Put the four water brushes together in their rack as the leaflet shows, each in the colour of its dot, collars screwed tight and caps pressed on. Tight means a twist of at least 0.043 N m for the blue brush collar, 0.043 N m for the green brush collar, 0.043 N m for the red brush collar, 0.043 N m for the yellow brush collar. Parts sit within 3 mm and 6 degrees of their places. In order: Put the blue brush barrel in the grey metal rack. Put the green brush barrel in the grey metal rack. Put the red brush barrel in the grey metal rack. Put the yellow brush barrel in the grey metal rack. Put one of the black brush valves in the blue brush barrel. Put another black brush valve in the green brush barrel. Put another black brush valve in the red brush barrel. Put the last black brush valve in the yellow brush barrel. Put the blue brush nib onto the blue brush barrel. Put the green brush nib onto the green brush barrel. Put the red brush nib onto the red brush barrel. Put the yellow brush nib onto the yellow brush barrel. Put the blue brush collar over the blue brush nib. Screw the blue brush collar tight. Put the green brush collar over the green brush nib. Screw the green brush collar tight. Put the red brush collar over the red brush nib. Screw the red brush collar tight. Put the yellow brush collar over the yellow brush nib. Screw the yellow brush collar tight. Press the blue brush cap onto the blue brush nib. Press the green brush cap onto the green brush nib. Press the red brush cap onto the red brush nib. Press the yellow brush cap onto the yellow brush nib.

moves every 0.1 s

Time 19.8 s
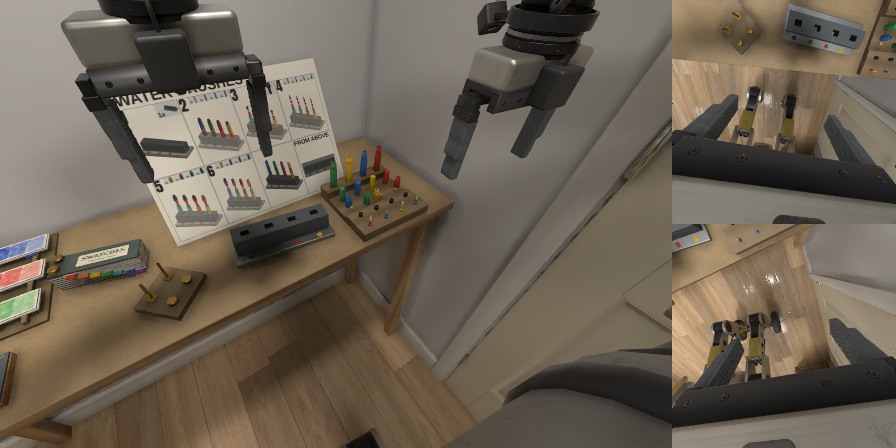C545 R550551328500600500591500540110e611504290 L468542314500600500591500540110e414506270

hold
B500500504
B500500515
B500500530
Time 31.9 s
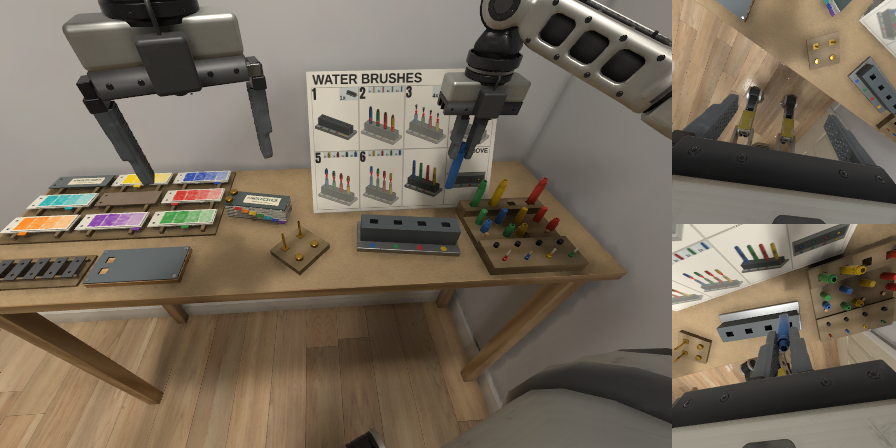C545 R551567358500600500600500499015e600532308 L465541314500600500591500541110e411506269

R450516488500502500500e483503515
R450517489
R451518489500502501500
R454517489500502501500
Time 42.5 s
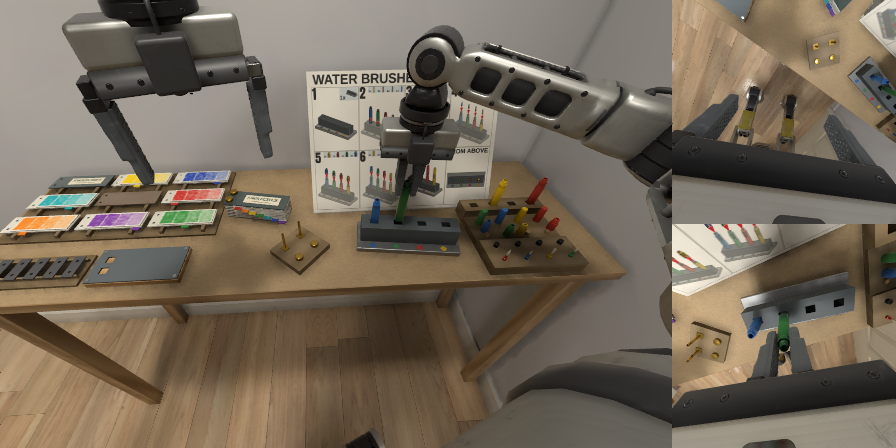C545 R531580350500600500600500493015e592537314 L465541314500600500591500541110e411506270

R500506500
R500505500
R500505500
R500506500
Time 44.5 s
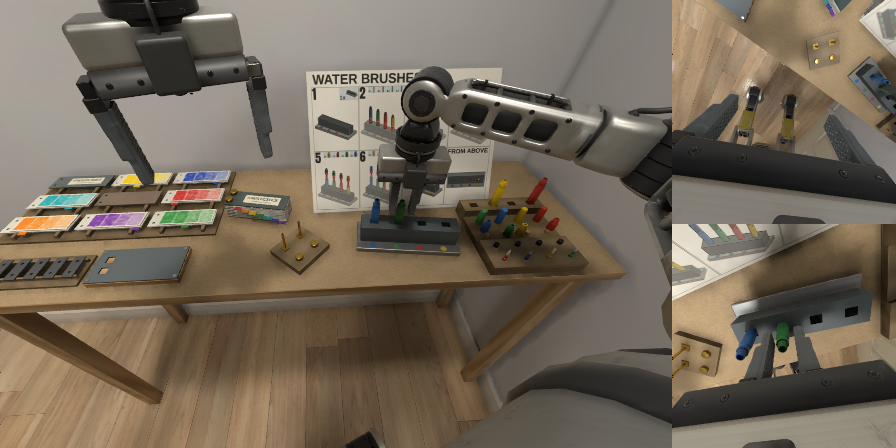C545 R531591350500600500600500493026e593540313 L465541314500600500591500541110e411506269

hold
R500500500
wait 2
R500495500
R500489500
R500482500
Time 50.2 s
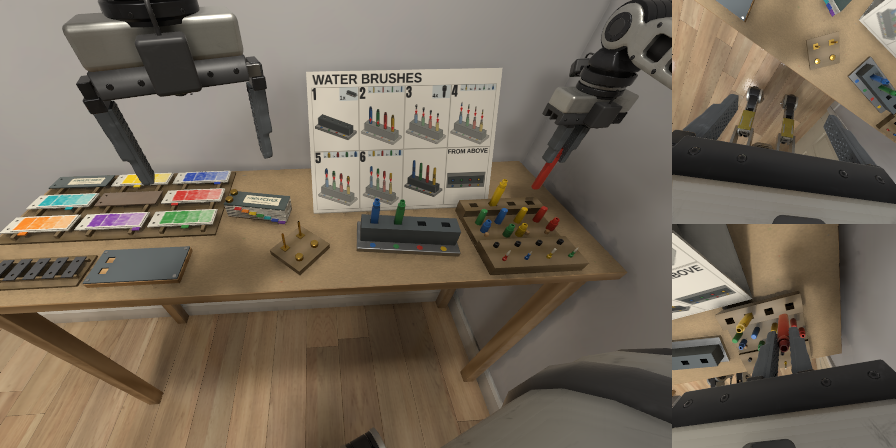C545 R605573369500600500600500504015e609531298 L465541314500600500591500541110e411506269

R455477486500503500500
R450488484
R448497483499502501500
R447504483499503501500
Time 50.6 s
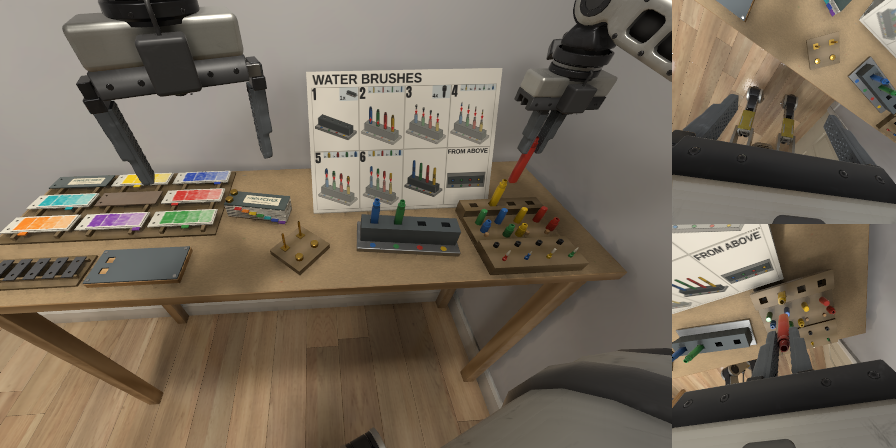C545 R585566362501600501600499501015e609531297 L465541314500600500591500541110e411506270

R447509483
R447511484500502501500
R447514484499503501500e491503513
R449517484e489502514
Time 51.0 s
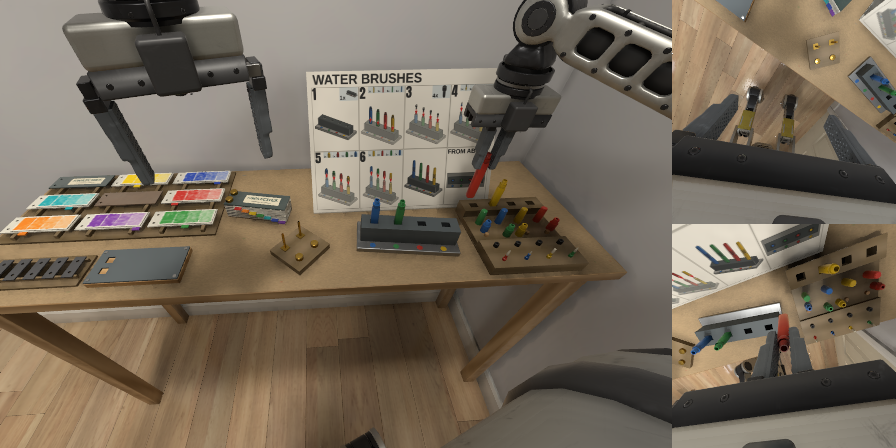C545 R562570355501600500600499496015e606532301 L465541314500600500591500541110e411506270

R453518485500502500500
R458517487500502501500
R469514490500502501500
R481510494
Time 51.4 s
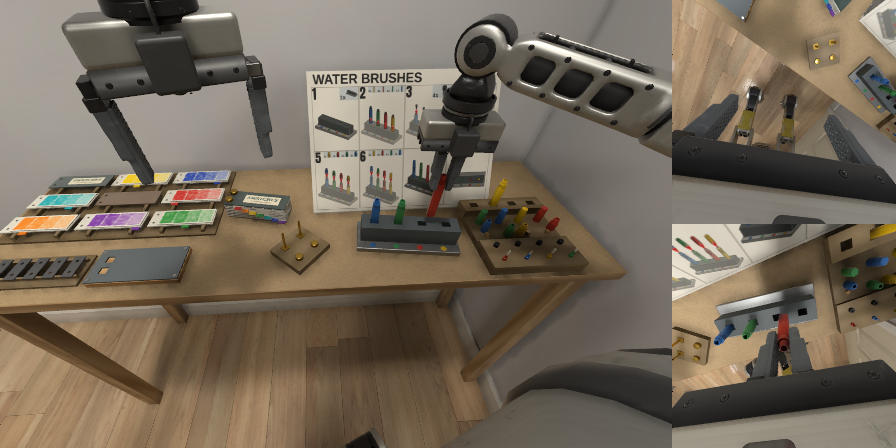C545 R545577350500600500600500494015e601534307 L465541314500600500591500541110e411506269

R491505497
hold
hold
hold
R500501500
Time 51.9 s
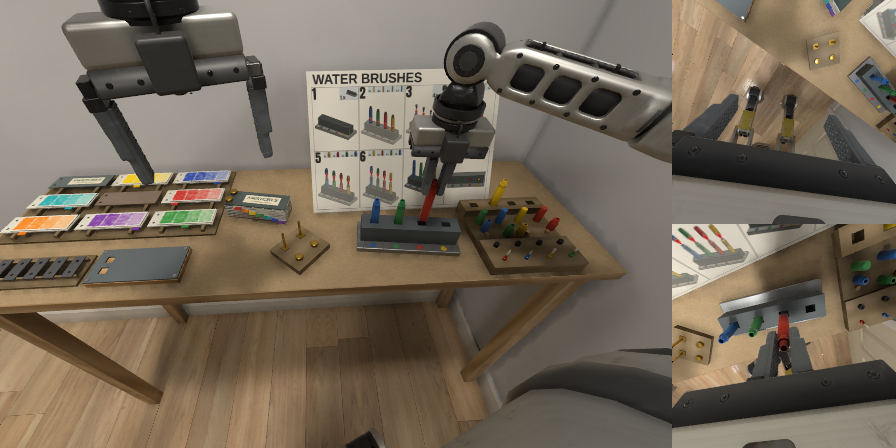C545 R542578349500600500600500493015e600535307 L465541314500600500591500541110e411506269

R500504500
R500506500
R501506500
R500505500
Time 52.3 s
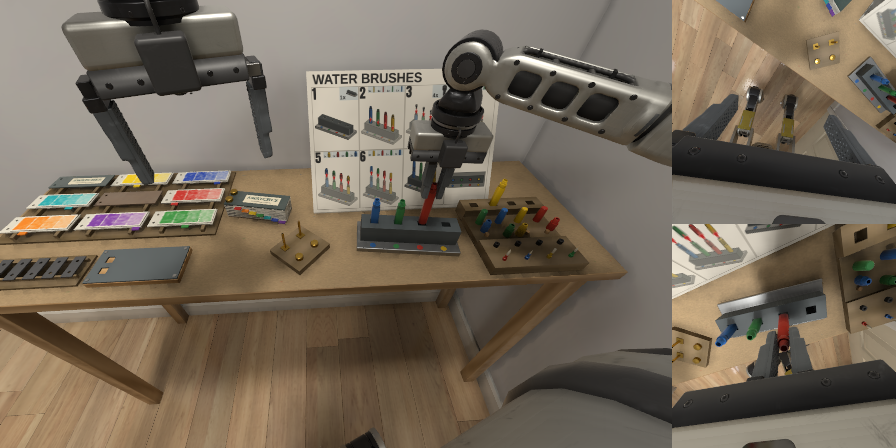C545 R542581349500600500600500493015e601535307 L465541314500600500591500541110e411506269

R500506500
R500506500
R500506500
R500506500
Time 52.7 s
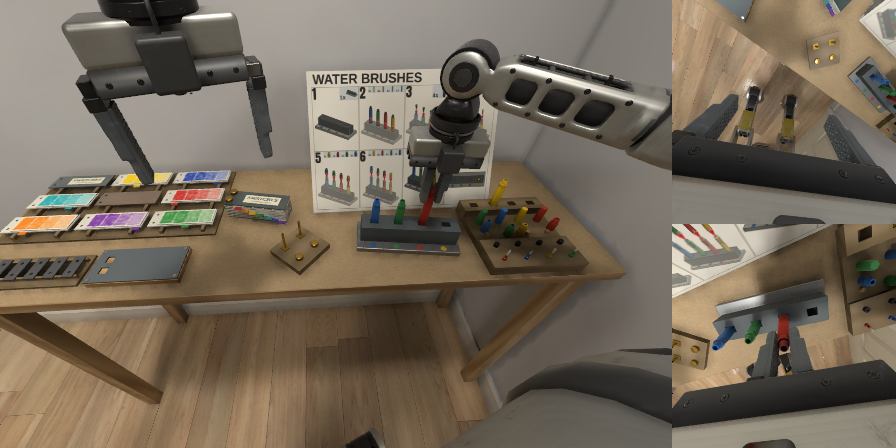C545 R542583349500600500600500493015e601536307 L465541314500600500591500541110e411506269

R500506500
R500505500
R500505500
R500506500
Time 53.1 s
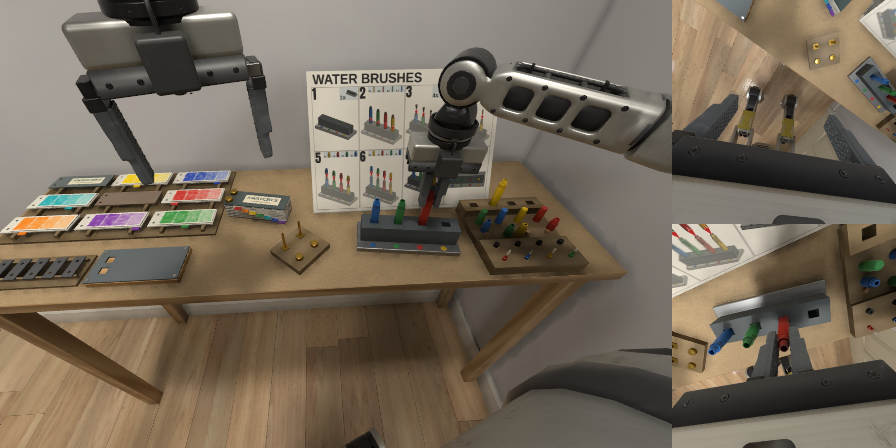C545 R542586349500600500600500493015e601536307 L465541314500600500591500541110e411506269

R500506500
R500506500
R500506500
R500506500
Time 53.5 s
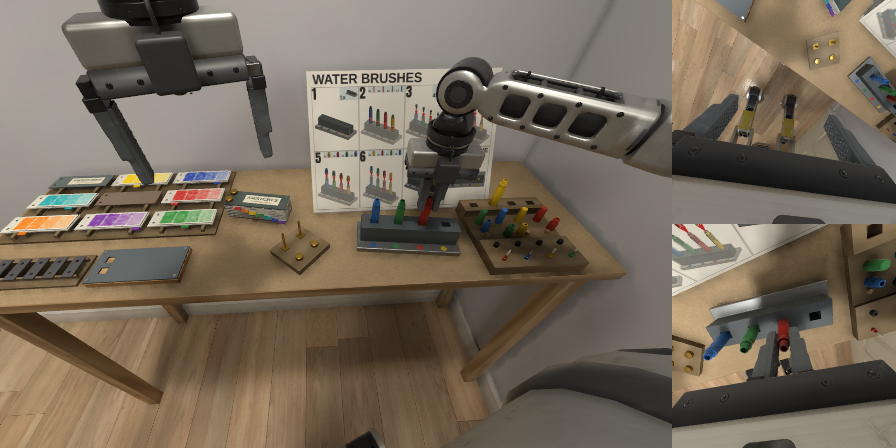C545 R542588349500600500600500493015e601537307 L465541314500600500591500541110e411506269

R500505500
R500505500
R500506500
R500505500500500500514
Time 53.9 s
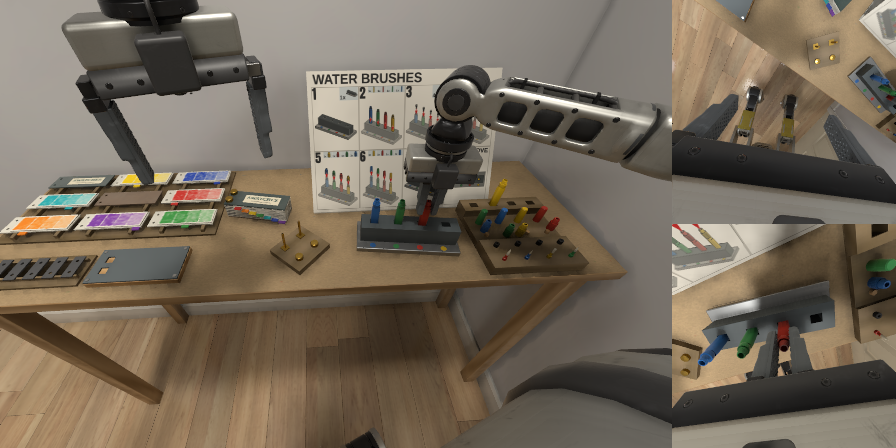C545 R542591349500600500600500493015e601538307 L465541314500600500591500541110e411506269

R500503500500500500511
hold
R500500500
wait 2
R500494500
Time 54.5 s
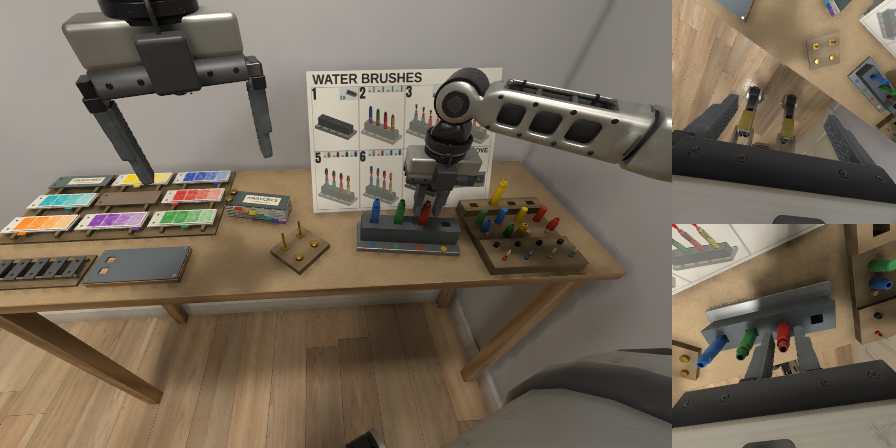C545 R542591349500600500600500493026e601538307 L465541314500600500591500541110e411506269

R500488500
R500482500
R501478501
R508477504500499500500
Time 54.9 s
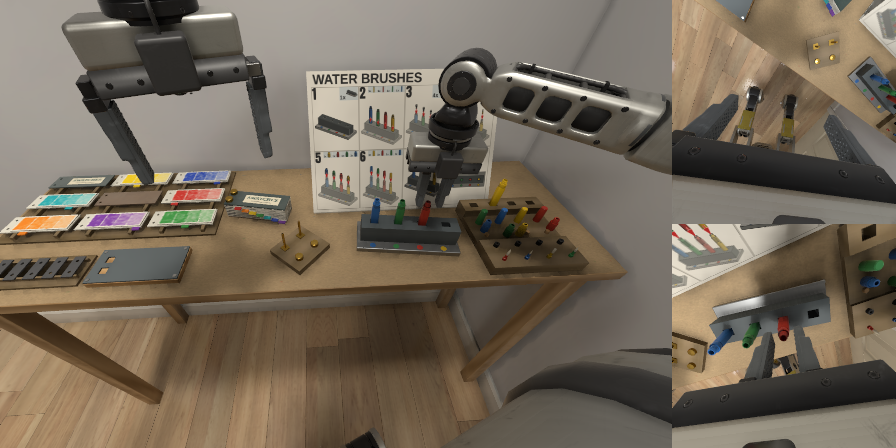C545 R543584349500600500600500493026e601536307 L465541314500600500591500541110e411506269

R518478508500498500500
R531485514500497500500
R541493518499497500500
R547501520499497500500
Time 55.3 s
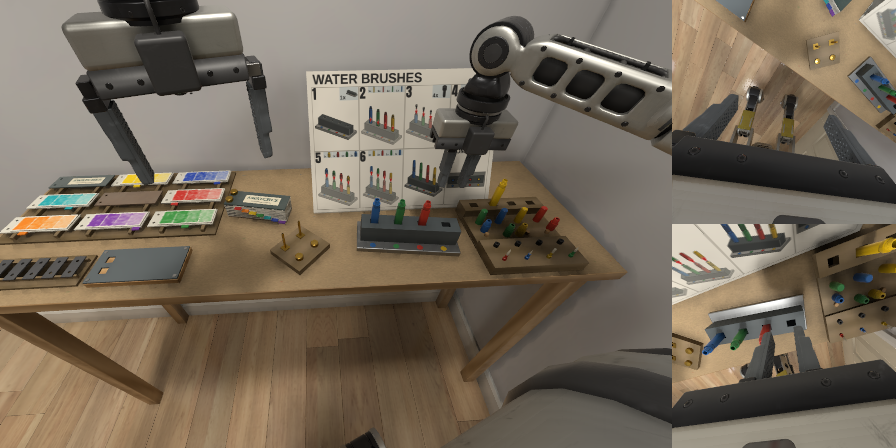C545 R555577355500600500600500497026e604534303 L465541314500600500591500541110e411506270

R548505520500496500500
R547508520501496499500
R546509520501496499500
R543510519500497500500
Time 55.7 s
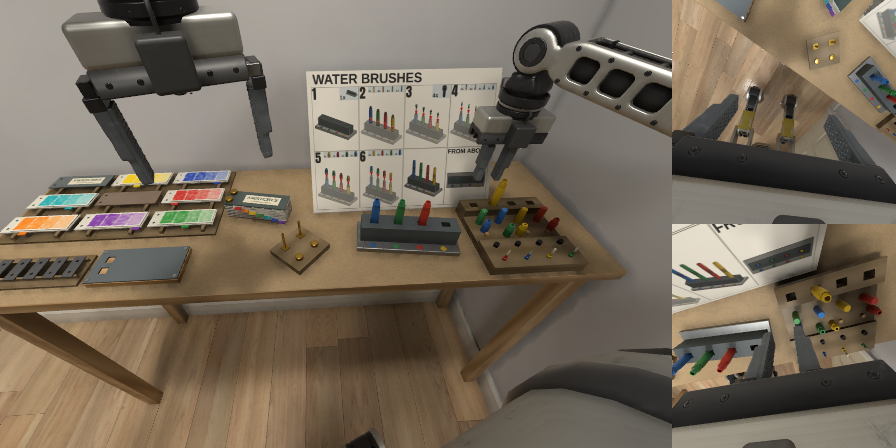C545 R575580363500600500600500503026e608533299 L465541314500600500591500541110e411506270

R538510517500497500500
R527508513
R517505508501499499500
R508502503
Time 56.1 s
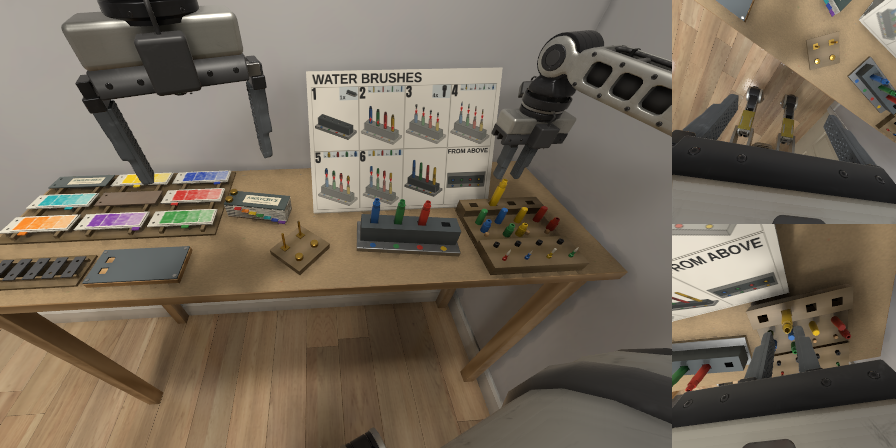C545 R587584369500600500600500506026e607534300 L465541314500600500591500541110e411506269

hold
hold
hold
R500505501
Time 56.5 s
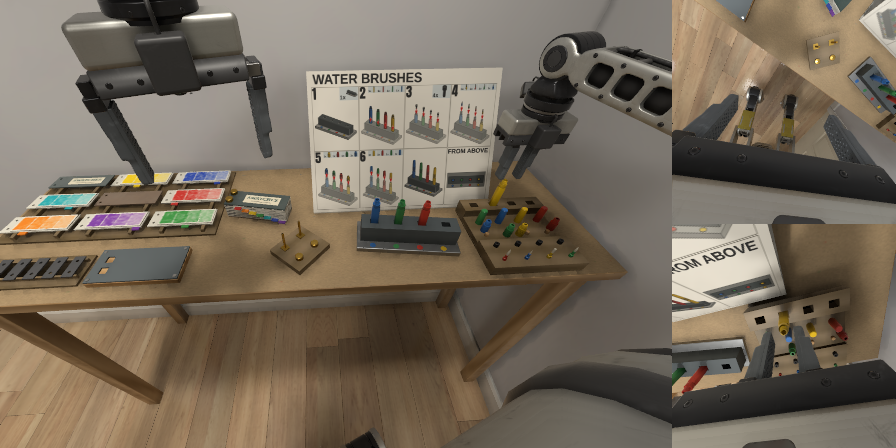C545 R588584369500600500600500506026e608534299 L465541314500600500591500541110e411506269

R500511501
R500517500
R500520499
R500516500500499500500
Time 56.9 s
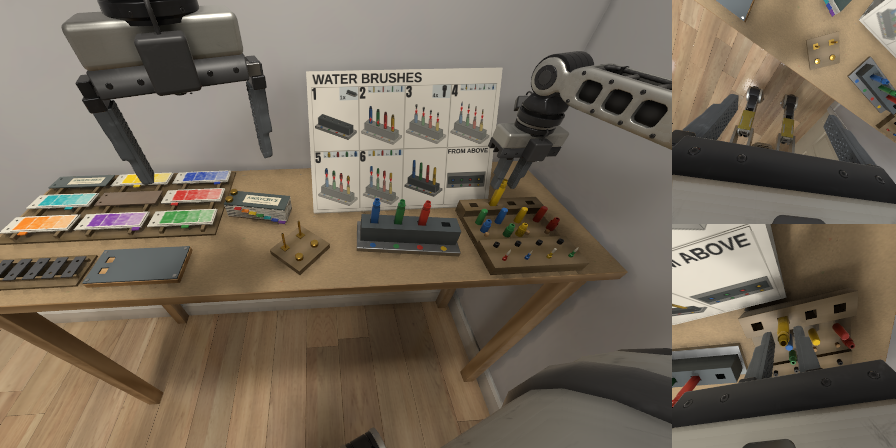C545 R588591369500600500600500506026e608535299 L465541314500600500591500541110e411506269

R500510500
R499504500e500498501
Re500496501
hold
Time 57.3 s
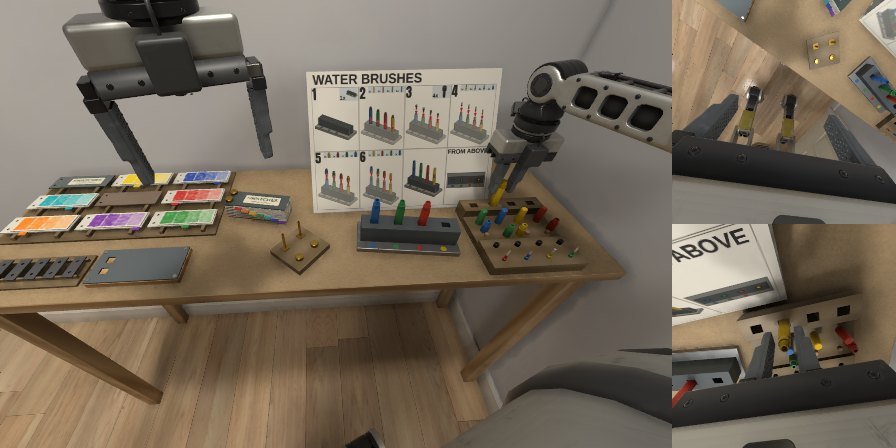C545 R588593369500600500600500507026e607535300 L465541314500600500591500541110e411506269

R500500500500500500474
hold
hold
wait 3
R500497500
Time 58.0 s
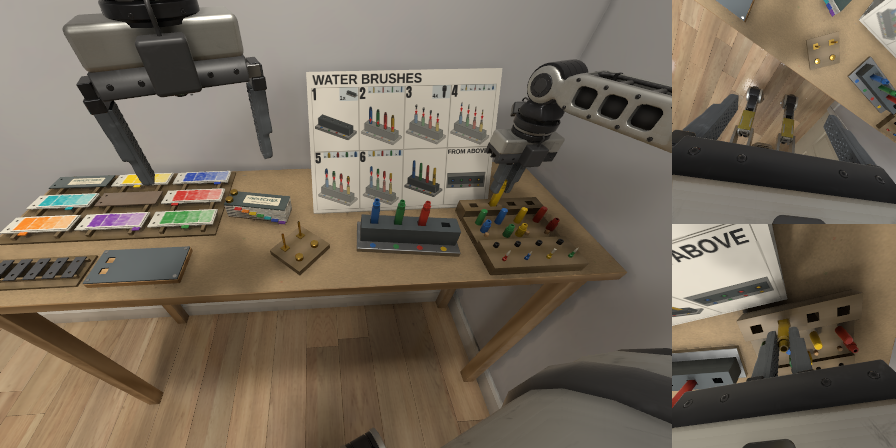C545 R588593369500600500600500507015e607535300 L465542314500600500591500541110e411506269

R500493500
R501488500
R501485500
R500481500
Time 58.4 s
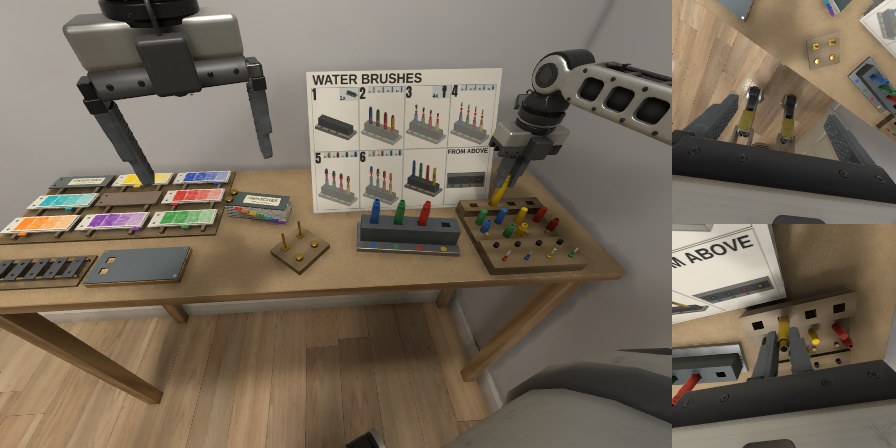C545 R588589369500600500600500507015e608534299 L465541314500600500591500541110e411506269

R498479499
R491478495500502500500
R482479489499503500500
R470483482499504500500
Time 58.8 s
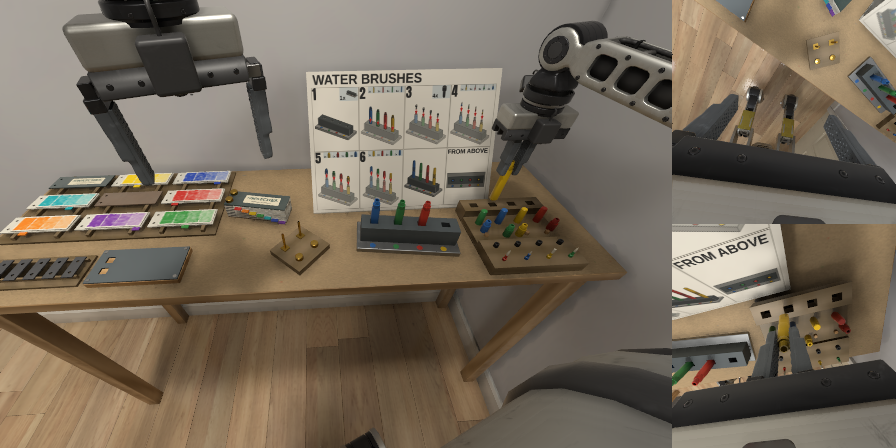C545 R584580367500600500600500504015e608533299 L465541314500600500591500541110e411506269

R461488476500504500500
R457493473500504500500
R456497473499505501500
R458502474499505501500
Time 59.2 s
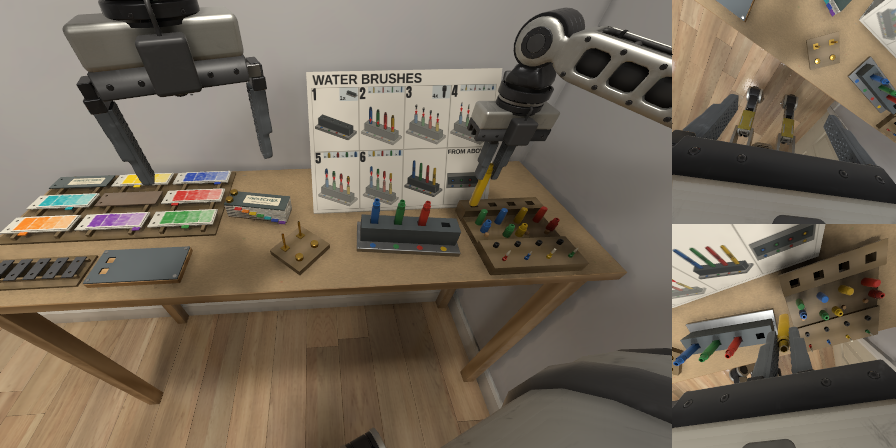C545 R567576356501600500600499498015e608532298 L465541314500600500591500541110e411506270

R463505477
R474507484500502500500
R484507491500502500500
R493505496
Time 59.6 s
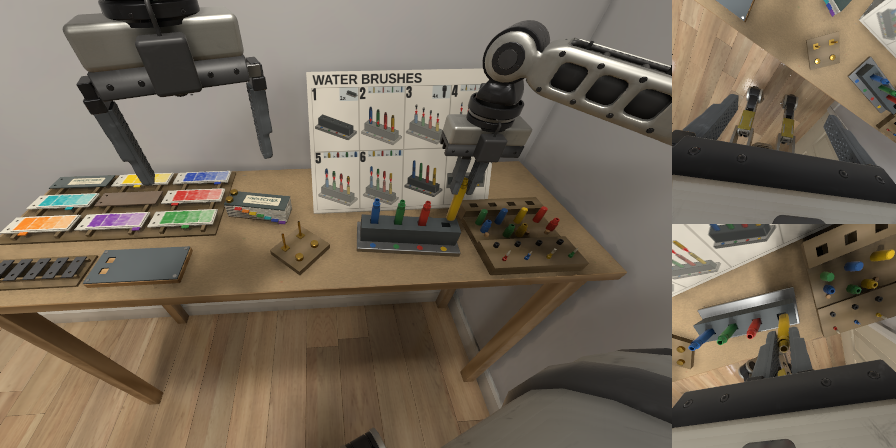C545 R555578349501600500600499494015e607533300 L465541314500600500591500541110e411506270

hold
hold
hold
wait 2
R500502500
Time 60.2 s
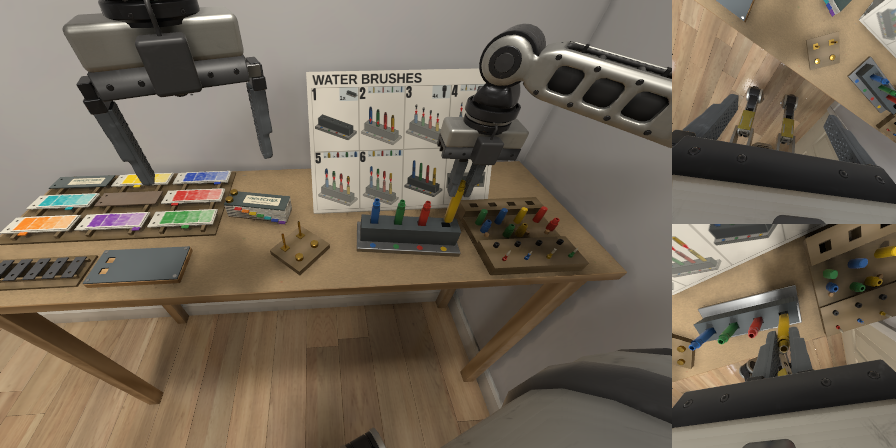C545 R554579348500600500600500494015e607534300 L465541314500600500591500541110e411506269

R499505500
R499506500
R500506500
R500506499
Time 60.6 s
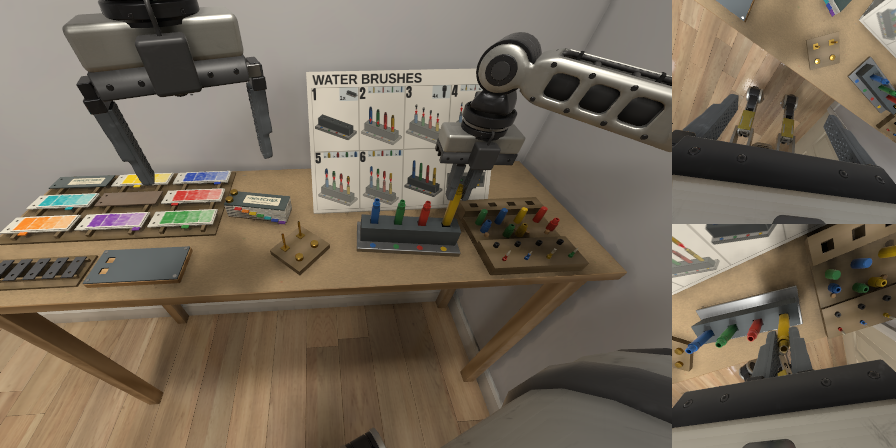C545 R554581348501600500600499494015e607534300 L465541314500600500591500541110e411506269

R500506499
R500506500
R500505500
R500505500
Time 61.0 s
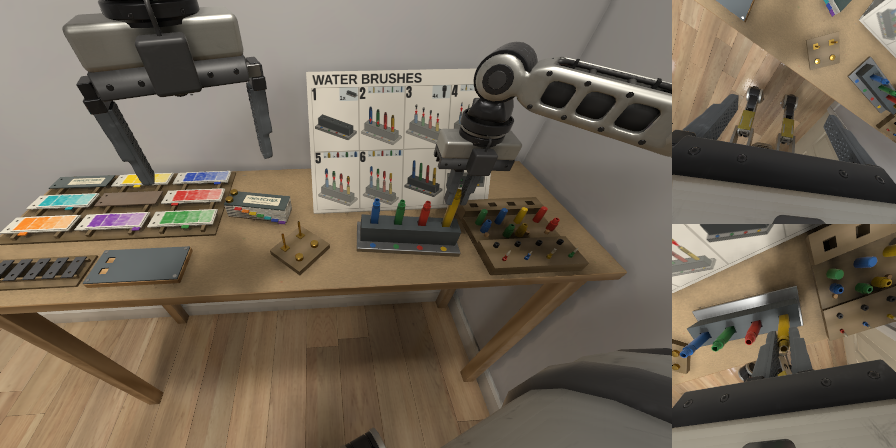C545 R554584348500600500600500494015e607534300 L465541314500600500591500541110e411506269

R500506500
R500506500
R500506500
R500506500
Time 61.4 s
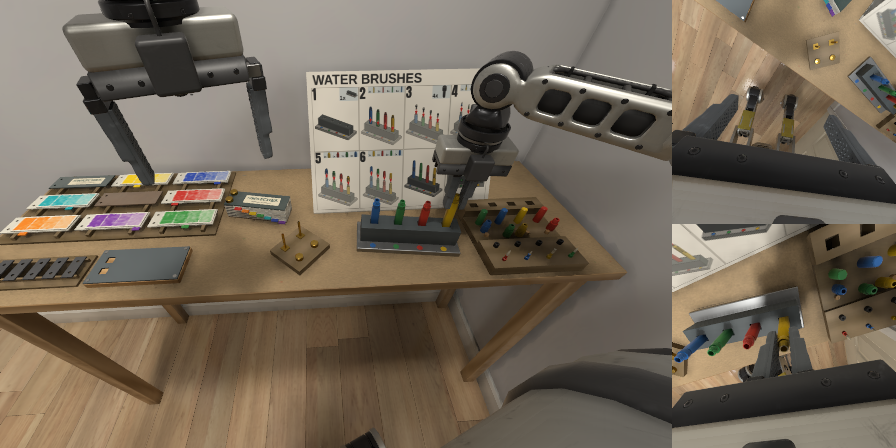C545 R554586348501600500600499494015e607535300 L465541314500600500591500541110e411506269

R500505500
R500505500
R500506500
R500506500
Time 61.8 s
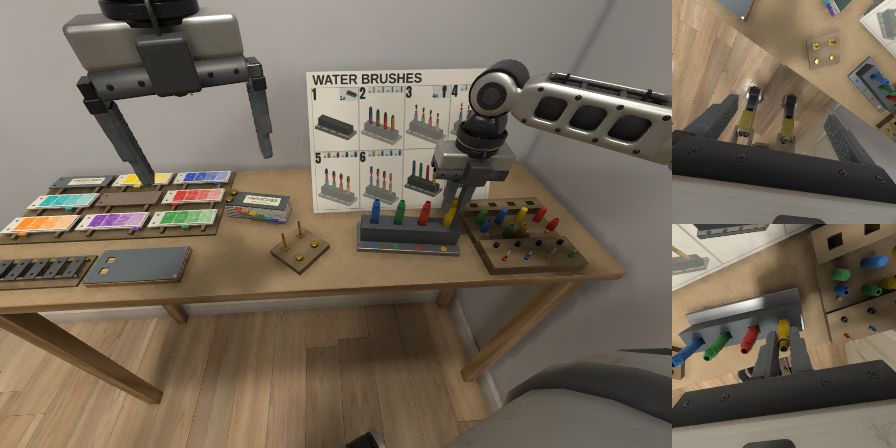C545 R554589348501600500600499494015e607535300 L465541314500600500591500541110e411506269

R500506500
R500506500
R500506500500500500514
R500503500500500501511
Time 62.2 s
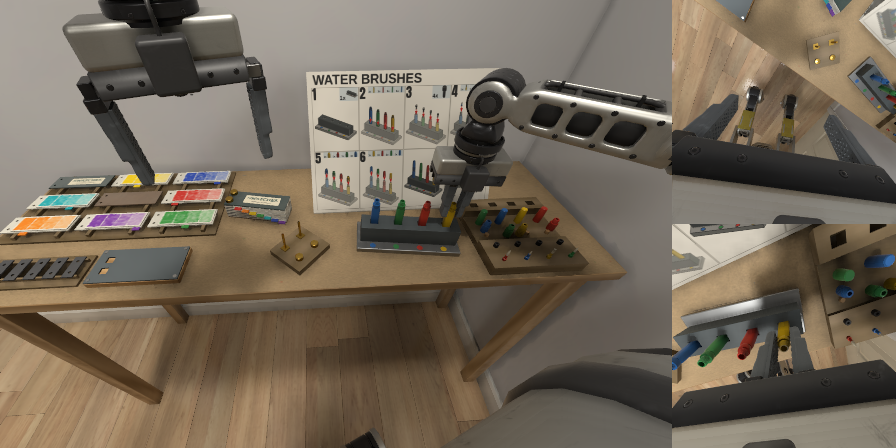C545 R554591348500600500600500494029e607536300 L465541314500600500591500541110e411506269

R500501500
hold
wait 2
R500495500
R500489500
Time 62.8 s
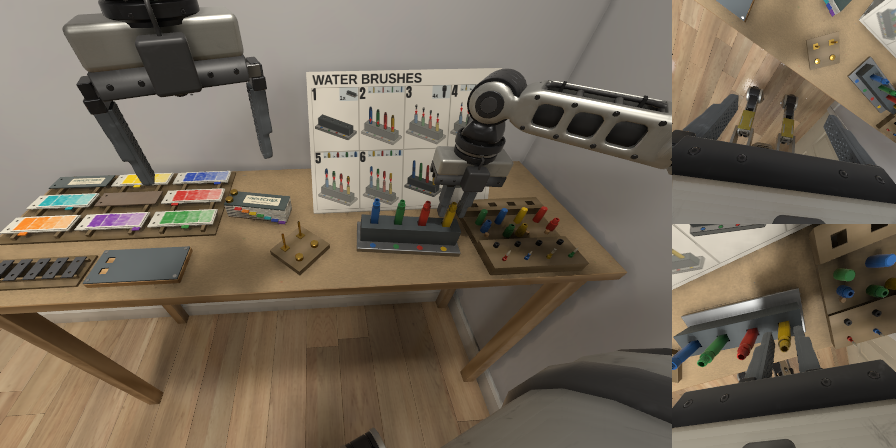C545 R554591348500600500600500494026e608535299 L465541314500600500591500541110e411506269

R500483500
R500479500
R503475499500499500500
R509476497500498499496
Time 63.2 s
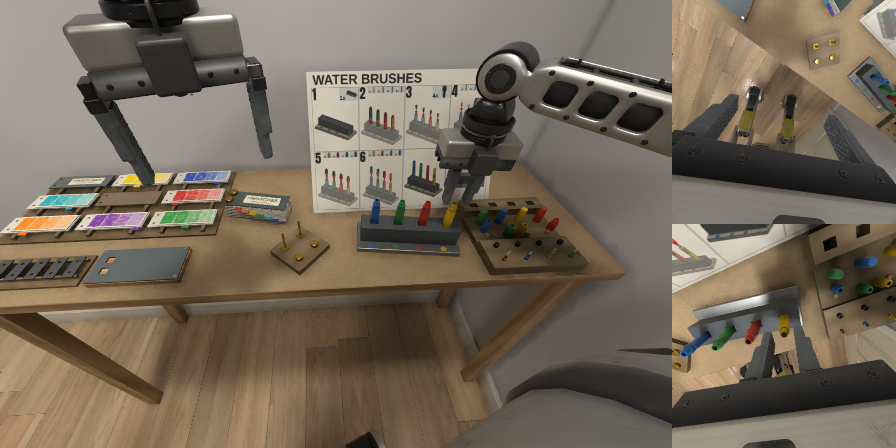C545 R555582348500600500600500494026e608534299 L465542314500600500591500541110e411506269

R518488494500497499500
R526504491500496500500
R533520489499496500500
R535529488499495500500
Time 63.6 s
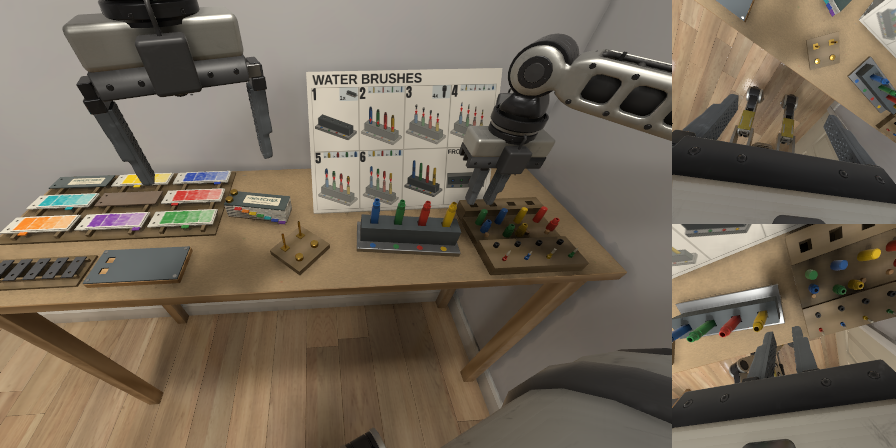C545 R565582345500600500600500499022e613531291 L465541313500600500591500541110e411506269

R533532489500495500500
R529530490500496500500
R521522492500497500500e507497486
R514513495
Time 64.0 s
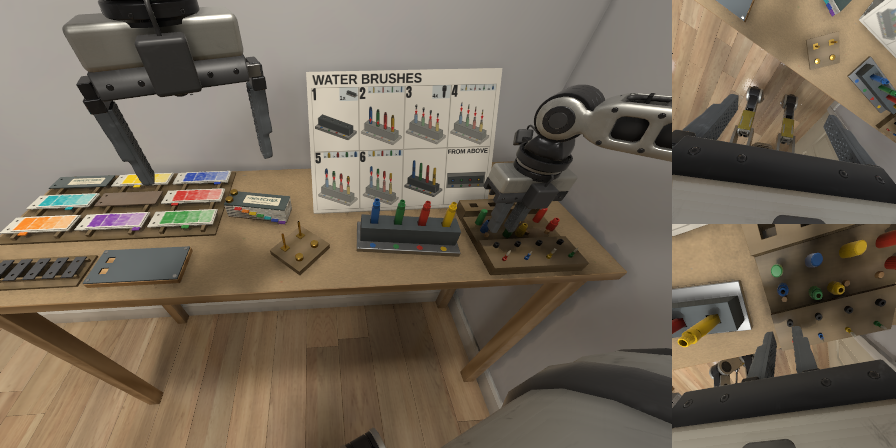C545 R577595340500600499600500506022e618528282 L465542314500600500591500541110e411506270

R506506498
R502502500
hold
hold
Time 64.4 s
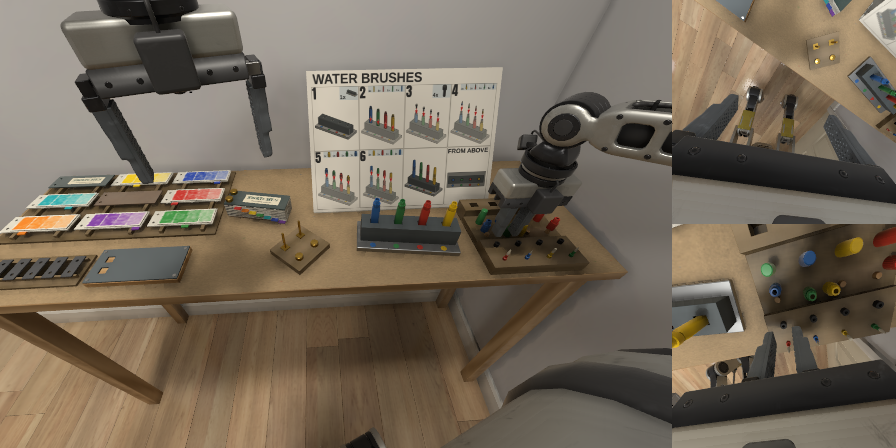C545 R579596340500600500600500506022e618527281 L465541314500600500591500541110e411506269

R500505500
R500511500500499500500
R500517500
R500519500
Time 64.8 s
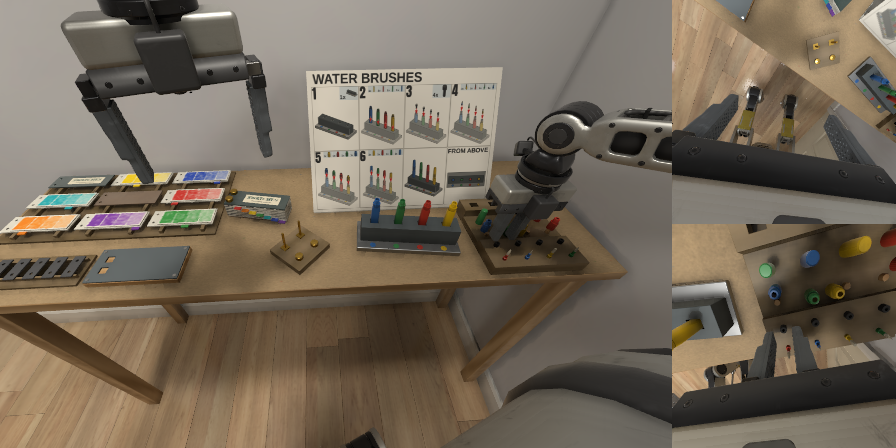C545 R579600340500600500600500507022e618528282 L465541314500600500591500541110e411506269

R500515500
R500510500
hold
hold
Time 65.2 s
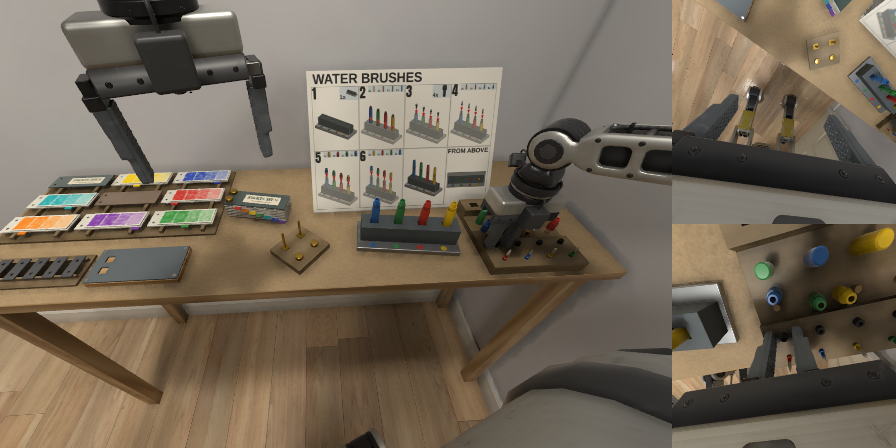C545 R579605340500600500600500507022e617528283 L465541314500600500591500541110e411506269

hold
R500500500500500500478
hold
hold
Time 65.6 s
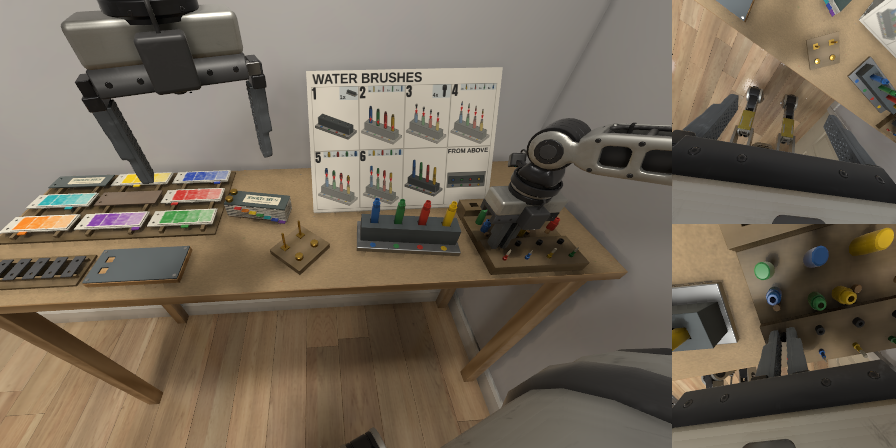C545 R579605340500600500600500507008e617528283 L465541314500600500591500541110e411506269

hold
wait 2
R500494500
R500488500
R500481500
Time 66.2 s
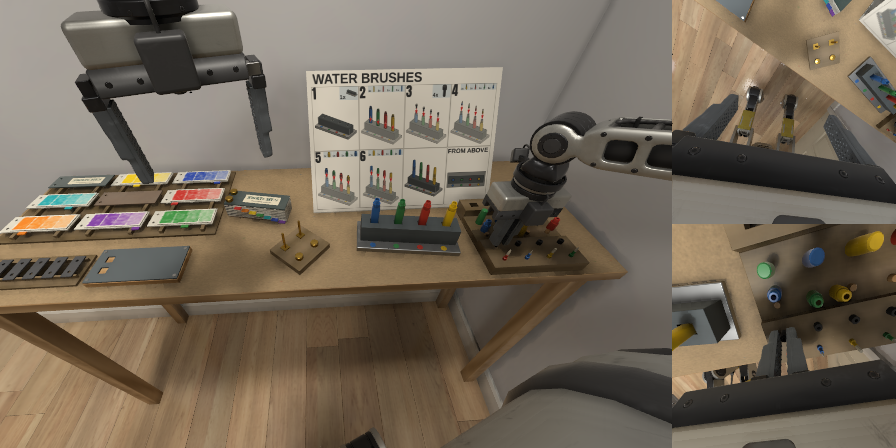C545 R579601340500600500600500507008e617528282 L465541314500600500591500541110e411506269

R499475500
R494467501500501500500
R487461503500502500500
R475461505500503500500
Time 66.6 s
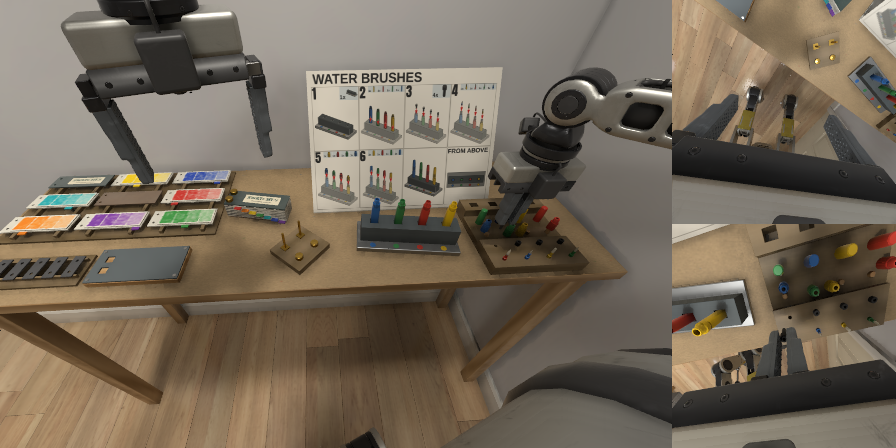C545 R575586341500600500600500505008e618527282 L465541314500600500591500541110e411506270

R462466506500503500500
R453474508500503500500
R449481509499503500500e477510541
R448487510499503500500e472507542
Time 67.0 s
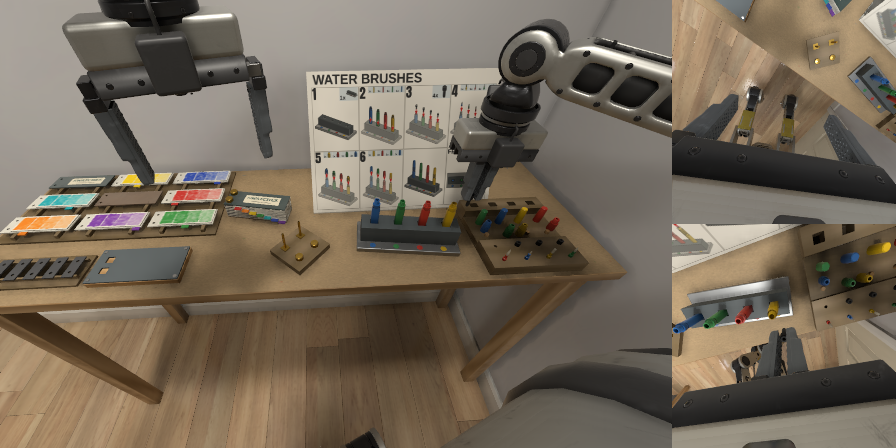C545 R555576344500600500600500500008e610532296 L465541314500600500591500541110e411506270

R446491510500503500500e469507539
R446495510501503500500
R446498509500503500500
R448501509500502501500
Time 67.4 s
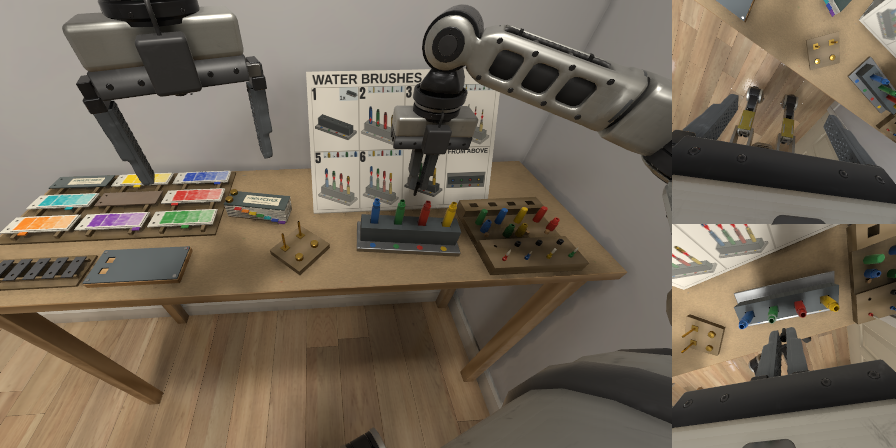C545 R532574348501600499600499496008e595535312 L465541314500600500591500541110e411506270

R453503508501502501500
R466503506
R479503504500501500500
R490502502
